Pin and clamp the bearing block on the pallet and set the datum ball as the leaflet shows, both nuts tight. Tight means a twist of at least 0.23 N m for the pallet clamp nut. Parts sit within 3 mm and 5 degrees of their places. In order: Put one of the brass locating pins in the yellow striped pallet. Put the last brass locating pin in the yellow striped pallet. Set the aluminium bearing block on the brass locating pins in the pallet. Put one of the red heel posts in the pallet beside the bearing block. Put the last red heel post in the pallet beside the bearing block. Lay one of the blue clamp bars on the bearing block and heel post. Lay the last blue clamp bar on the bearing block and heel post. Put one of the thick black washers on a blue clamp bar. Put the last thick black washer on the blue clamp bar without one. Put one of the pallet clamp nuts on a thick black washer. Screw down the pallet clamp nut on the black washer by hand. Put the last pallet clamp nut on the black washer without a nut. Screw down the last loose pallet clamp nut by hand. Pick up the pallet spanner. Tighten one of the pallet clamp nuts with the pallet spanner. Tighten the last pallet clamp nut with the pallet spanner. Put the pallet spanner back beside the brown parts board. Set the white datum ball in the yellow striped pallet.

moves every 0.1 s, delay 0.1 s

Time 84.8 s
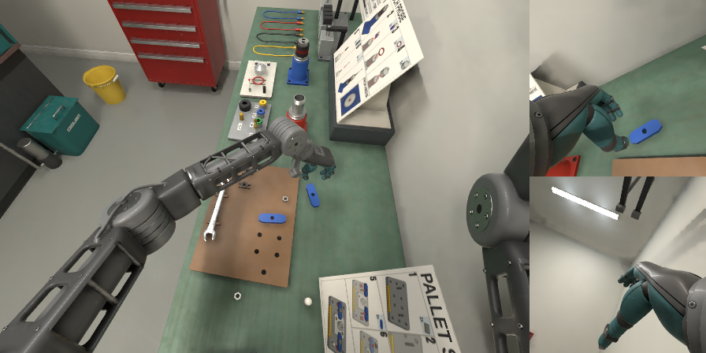C560 R549477343487538592505408538096t515488623i521606624m504606625r487607622e582567278 L539654340500600500402500480041t514481625i524425626m506425625r490460566e440605286 E506560

L502533487
L501528494
L501521499
L500515500
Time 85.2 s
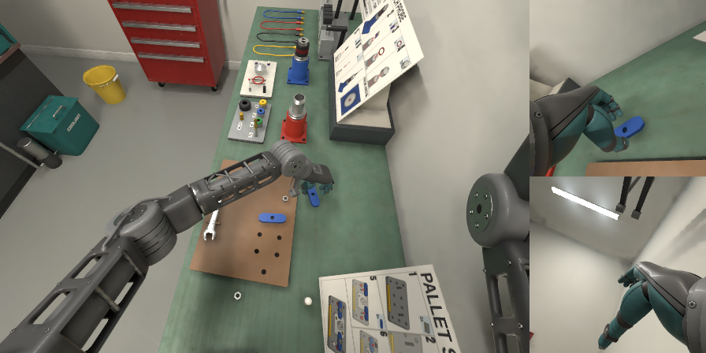C560 R549477343487538592505408538096t515488623i521606624m504606625r487607622e582567278 L539667335501600500402501481041t514481625i524425626m506425625r490460566e441610283 E506560

L500508500
hold
hold
hold
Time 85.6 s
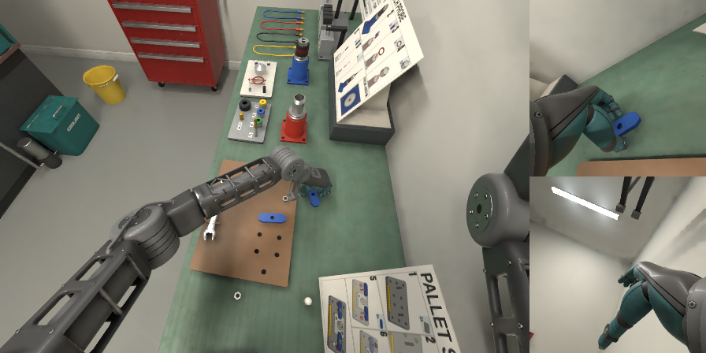C560 R549477343487538592505408538096t515488623i521606624m504606625r487607622e582567278 L539670335501600500402501481041t515481625i524425626m506425625r490460566e442611283 E506560

Lt500494500i500507500m500505500
hold
Lt500494500i500507500m500505500
Lt500495500i500507500m500505500
Lt500495500i500507500m500505500
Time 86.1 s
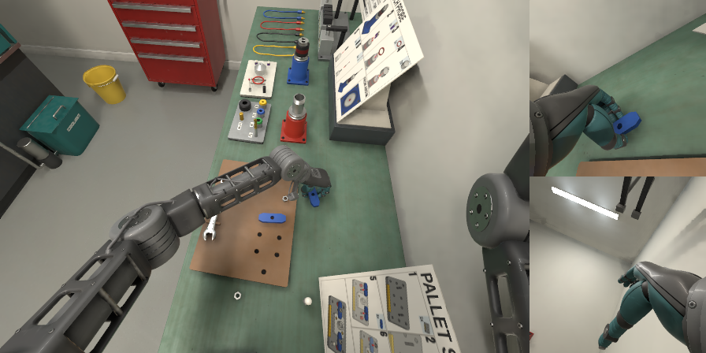C560 R549477343487538592505408538096t515488623i521606624m504606625r487607622e582567278 L539670335501600500402501481028t515475625i524432626m506430625r490460566e442611283 E506560

Lt500498500i499502499m500505500
Lt500500499m500502500
Lt501492498i499507498m500502499r500499499
Lt501486496i499510498m500504498r500500497
